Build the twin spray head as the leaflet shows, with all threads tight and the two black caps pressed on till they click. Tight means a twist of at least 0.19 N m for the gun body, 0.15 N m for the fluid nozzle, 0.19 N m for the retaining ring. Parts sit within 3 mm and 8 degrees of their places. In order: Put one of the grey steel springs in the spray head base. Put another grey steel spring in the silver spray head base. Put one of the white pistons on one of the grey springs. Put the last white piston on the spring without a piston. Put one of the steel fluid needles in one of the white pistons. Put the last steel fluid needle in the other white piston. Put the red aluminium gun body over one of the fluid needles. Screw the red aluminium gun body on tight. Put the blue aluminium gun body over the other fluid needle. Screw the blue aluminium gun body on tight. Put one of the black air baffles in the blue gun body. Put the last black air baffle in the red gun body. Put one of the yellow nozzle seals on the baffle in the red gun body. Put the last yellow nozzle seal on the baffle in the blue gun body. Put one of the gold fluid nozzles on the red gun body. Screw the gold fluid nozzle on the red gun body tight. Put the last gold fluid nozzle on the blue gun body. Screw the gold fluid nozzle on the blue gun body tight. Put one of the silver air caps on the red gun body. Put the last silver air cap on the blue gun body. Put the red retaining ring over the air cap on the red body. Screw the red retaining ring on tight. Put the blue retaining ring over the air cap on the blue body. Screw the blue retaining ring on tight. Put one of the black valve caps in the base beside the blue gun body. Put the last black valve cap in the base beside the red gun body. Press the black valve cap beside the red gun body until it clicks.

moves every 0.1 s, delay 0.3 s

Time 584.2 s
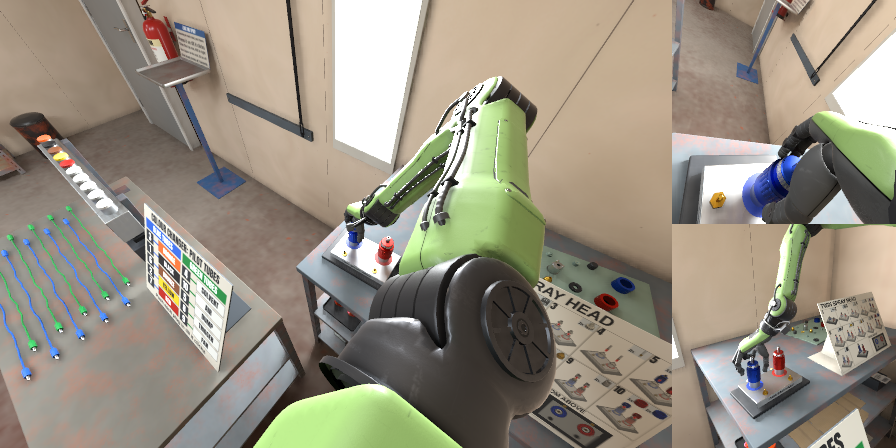C550 R516664379500600498462502593057t515510624i524583626m507583625r490540566e560552344 E448550

R499501499502483498500
R499502499500484500500
R500501500497484501500
R500500501497484503500
R500498501498484502500
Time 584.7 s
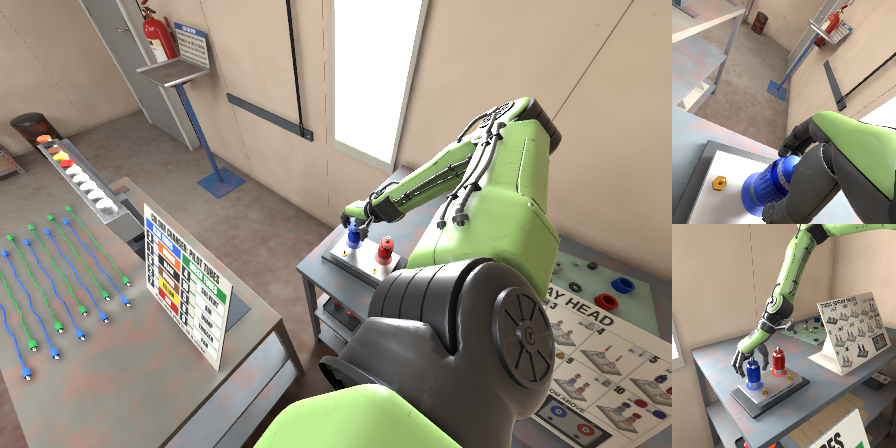C550 R516664379503600501437501577057t515510624i524583626m507583625r490540566e569557339 E448550

R500498499500484501500
R500497499502484499500
R500498499504484499500
R500498499505484498500
R500498498506484498500
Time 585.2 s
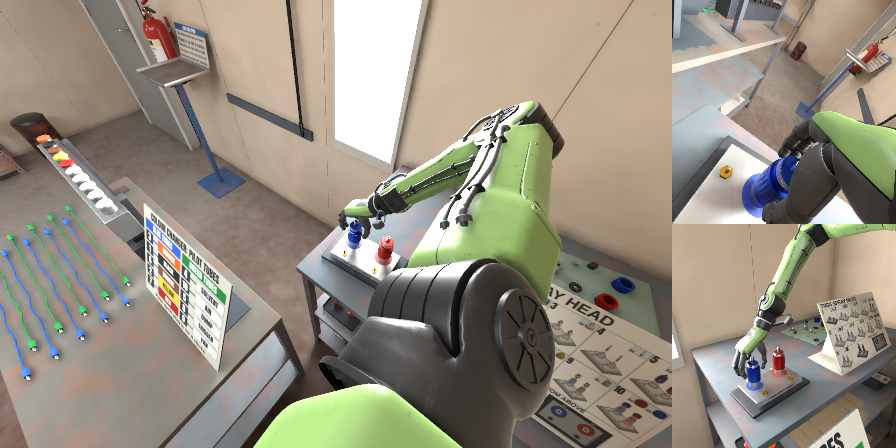C550 R516664379500600498417501556057t515510624i524583626m507583625r490540566e571558338 E448550

R500498499506485498500
R500499499503491499500
R500500500501497499500
hold
R499500500500500500500
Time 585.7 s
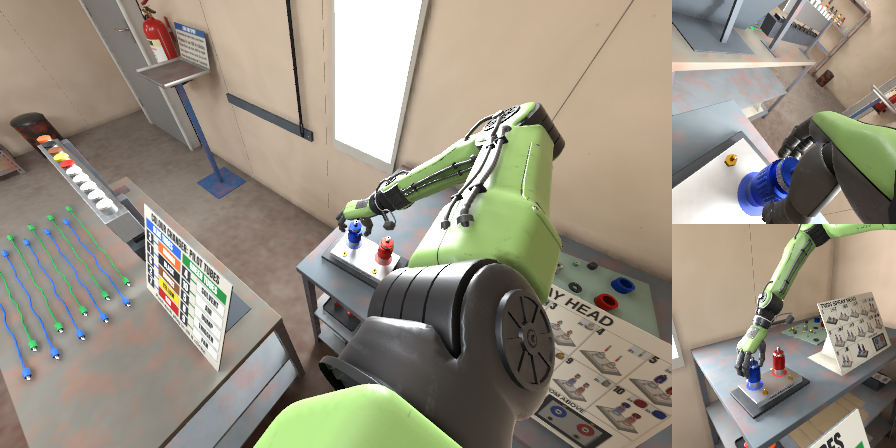C550 R516663379503600507406500533057t515510624i524583626m507583625r490540566e571558337 E448550

Rt500505500i500496500m500496500
Rt500506500i500495500m500495500
Ri500495500m500495500
Rt500504500i500495500m500495500
Rt500504500i500495500m500495500
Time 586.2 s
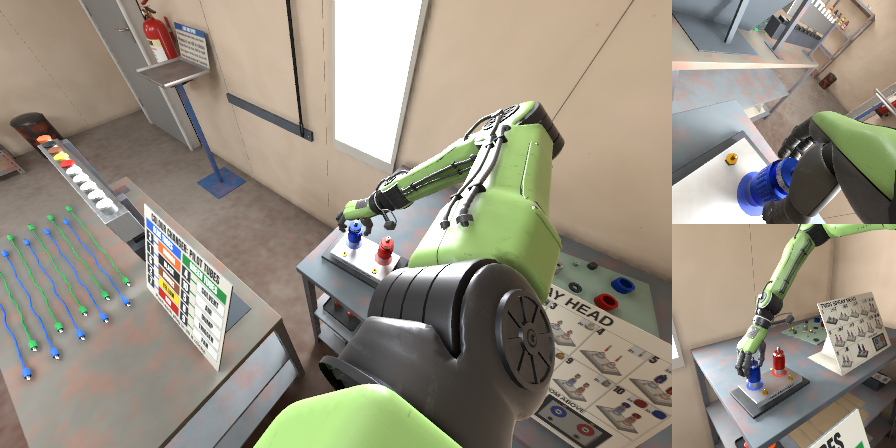C550 R516663379503600508405500530053t515513624i524581626m507581625r490540566e571558338 E448550

Rt500504500i500494500m500495500
Rt500499500i500494500m500495500
Ri500497500m500495500
Rt500503500m500499500
Rt500510499i499495499m500497499r500500498
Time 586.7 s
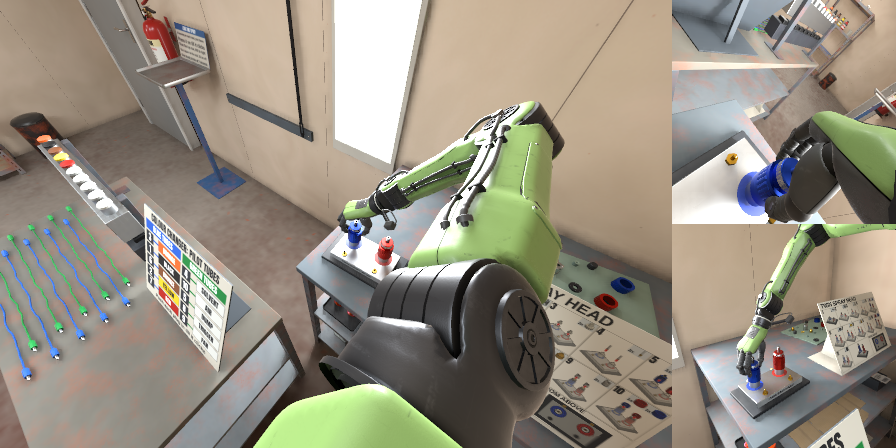C550 R516663379503600508405500530040t515518624i524573626m507573625r490540566e571558338 E448550

R501501500499501500500t501516498i499492498m499494498r500500497
R500501500497506501500t501516497m499493498
R500501501496512502500t501517497i499490498m500491498r500500497
R500501501495516502500t502517497r500500497
R501502501495517502500m500492498
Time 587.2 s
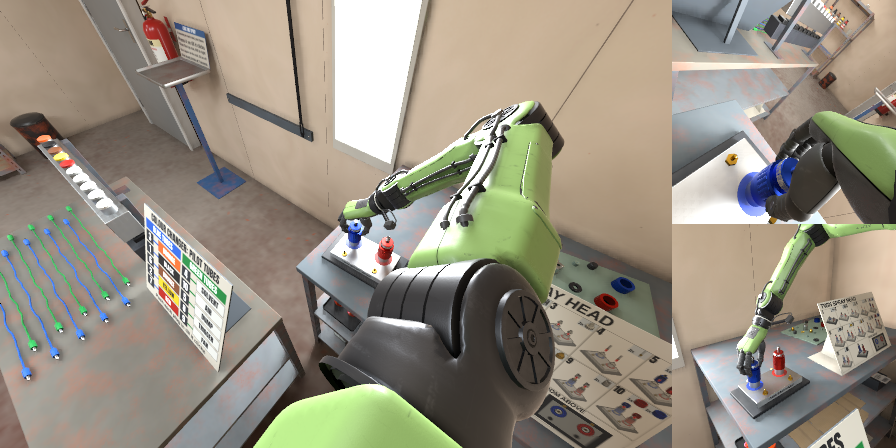C550 R516663379503600507405500531038t515519624i524571626m506572625r490540564e570558338 E448550

R501503501495517502500r500501497
R501503500496517502500
R500504500498516500500
R500504499500516498500m500493498r500501498
R501504499502517498500
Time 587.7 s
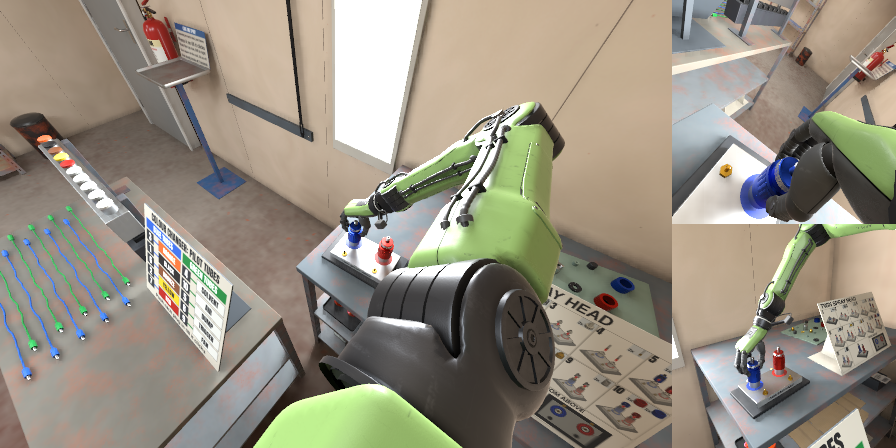C550 R516664379500600499417501556037t514518624i524570625m506571625r490541559e571558338 E448550

R501503498503517498500
R501502499501516499500t504518496r500501498
R502501499499516501500
R501501499498517502500
R501500499499517502500
